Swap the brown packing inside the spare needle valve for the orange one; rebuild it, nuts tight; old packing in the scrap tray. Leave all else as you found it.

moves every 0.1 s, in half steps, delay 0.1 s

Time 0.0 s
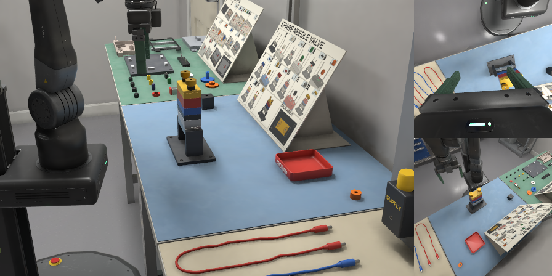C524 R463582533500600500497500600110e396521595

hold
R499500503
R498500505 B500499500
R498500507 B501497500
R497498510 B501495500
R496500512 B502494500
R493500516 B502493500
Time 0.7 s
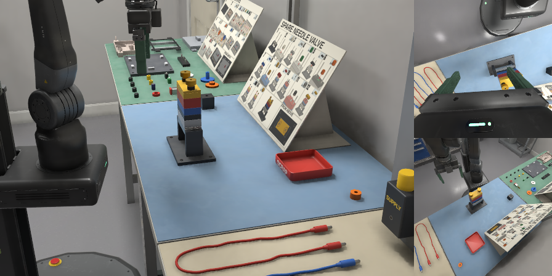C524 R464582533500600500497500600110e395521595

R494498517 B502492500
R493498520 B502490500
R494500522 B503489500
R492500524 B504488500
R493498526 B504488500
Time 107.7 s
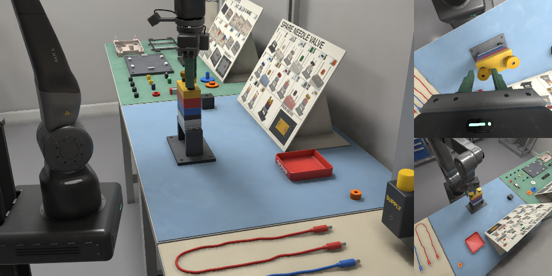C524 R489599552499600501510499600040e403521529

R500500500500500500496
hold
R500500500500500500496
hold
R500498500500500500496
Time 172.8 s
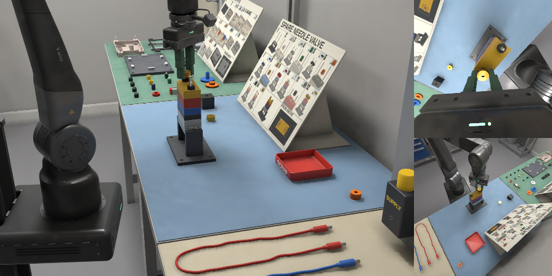C524 R486600569501600500447500415026e405521528

R500498500500420500500
R499498498500430500500
R499498498500462500500
R499498498500488500500
hold
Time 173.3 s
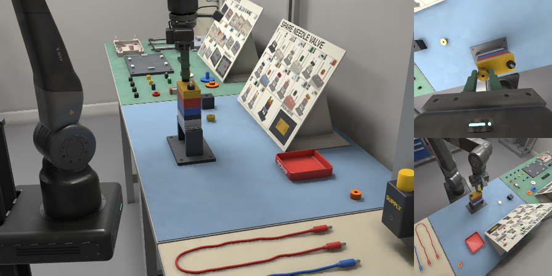C524 R486600569501600500506500400026e405521528

hold
hold
hold
hold
R499496498
hold
R499500498
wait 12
R500500500
hold
hold
hold
R500500500500500500515
hold
hold
hold
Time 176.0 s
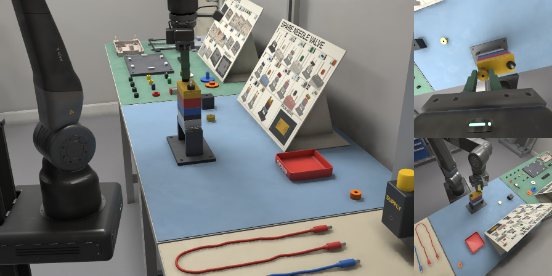C524 R486600569501600500507500400030e405521528

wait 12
R500498500
hold
hold
hold
hold
R501500497500514500500
R501500497500538500500
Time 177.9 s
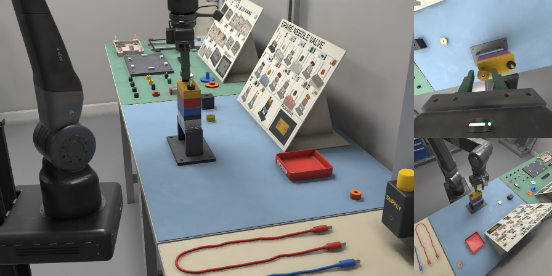C524 R486600569501600500507500400041e405521528

R499500498500556500500
R500498500500562500500
R500498500500562500500
R500500500500562500500
R500500500500562500500
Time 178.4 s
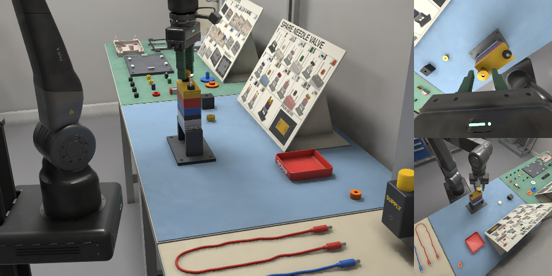C524 R486600569501600500460500409041e405521528

R500500500500560500500
R499500498500560500500
R499500498500562500500
R500500500500562500500
R500500500500562500500
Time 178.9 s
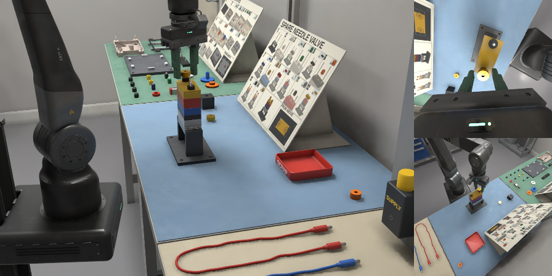C524 R486600569500600499416500446041e405521528

R498500501500562500500
R498498501500560500500
R500498500500560500500
R502500499500562500500
R499500498500562500500
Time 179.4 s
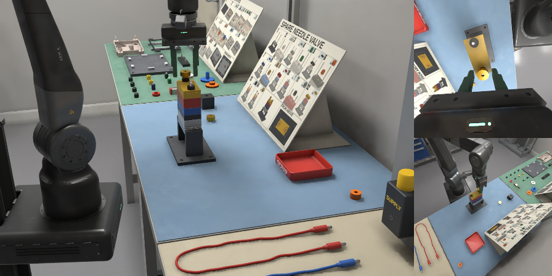C524 R485600569500600499400500500041e405521528

R499500498500562500500
R500500500500562500500
R500500500500562500500
R500500500500560500500
R499500498500560500500
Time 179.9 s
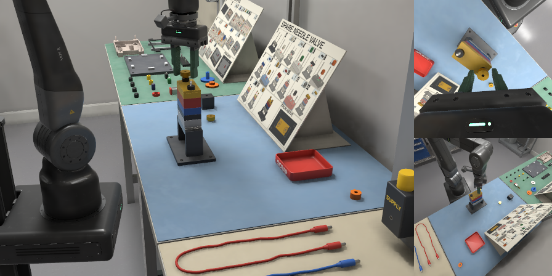C524 R485600569500600499417500556041e406521528

R500500500500562500500
R500500500500562500500
R500500500500562500500
R499500498500562500500
R497500499500560500500
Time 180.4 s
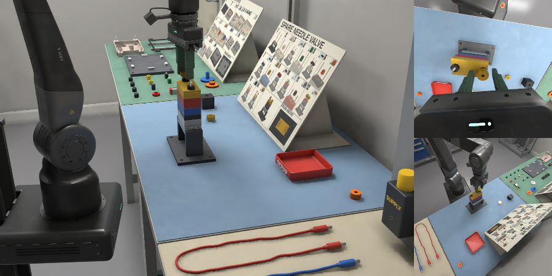C524 R485600569499600499461500592041e406521528

R499498498500546500500
R500498500500524500500
hold
hold
hold
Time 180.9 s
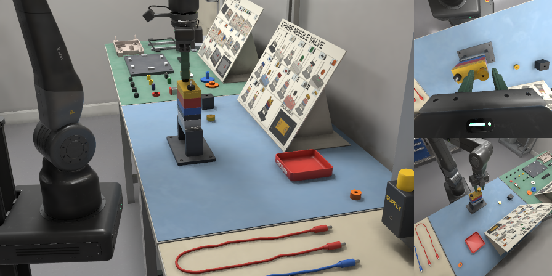C524 R485600569499600500494500600041e406521528

hold
R501500497
hold
R500500500
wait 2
R500500500500500500496
hold
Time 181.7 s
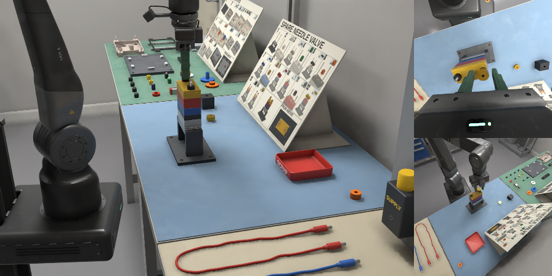C524 R485600569499600499494500600041e406521528

hold
R499500498500500500496
hold
R500500500500500500496
hold
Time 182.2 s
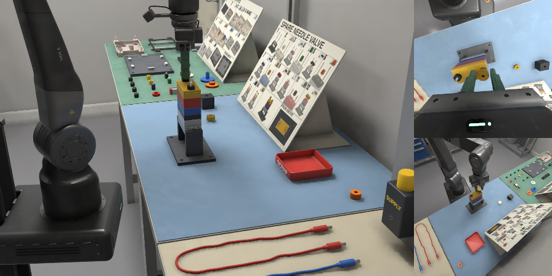C524 R485600569499600499494501600033e406521528

R502498499500500500496
hold
R500498500500500500496
hold
R500498500500500500496
hold
hold
R500498500500500500505
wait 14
R500498500500482500500
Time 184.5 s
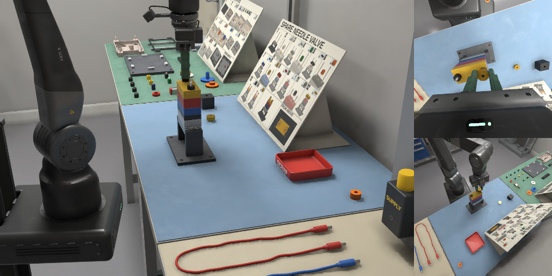C524 R485600569499600499494501600026e406521528

R500498500500450500500
R499498498500428500500
R499498498500420500500
R500498500500420500500
R500498500500420500500
